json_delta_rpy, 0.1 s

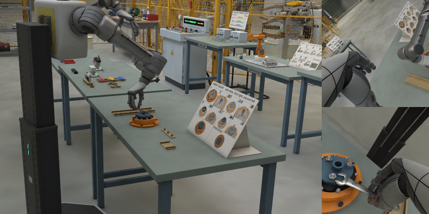R 460 -56 67, -2 -6 -100, -100 8 1, 8, tips 16 38 134, 26 62 135, 7 63 135, -11 47 60. L 568 212 466, 0 0 -100, -64 77 0, 104, tips 9 10 133, 25 -112 135, 6 -113 135, -11 -113 131. Base. Camera -840 -1970 743, 59 76 -28, 79 -61 2

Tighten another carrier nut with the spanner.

{"right": {"position": {"x": 0.9, "y": -4.3, "z": -0.1}, "grip": 0.00}}
